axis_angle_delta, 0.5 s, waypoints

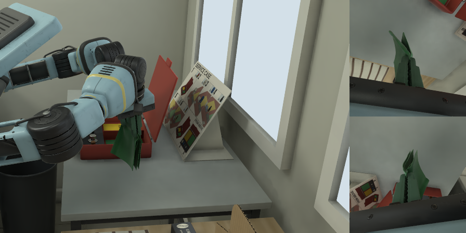R 597 -65 1036, 14 21 -97, -94 -27 -20, 3. L 572 19 1037, 23 -9 -97, 94 27 20, 3. Base. Camera 438 -1217 1533, 21 91 -36, 98 -20 7

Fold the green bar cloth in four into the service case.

right position: 0.1 -0.4 0.2; rotation: 0.00 -0.17 -0.98 12.8; gripper: 0.1
left position: 2.0 0.1 0.3; rotation: 0.04 -0.18 -0.98 12.4; gripper: 0.1
base: 0.0 0.0 0.0
